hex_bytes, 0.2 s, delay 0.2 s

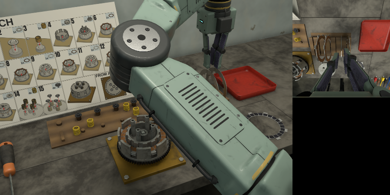R 171 390 737, 0 100 0, 93 0 37, 14. Base. Camera 538, -1 57 82, 100 3 0

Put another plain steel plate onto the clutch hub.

800801807800800800E28800800800
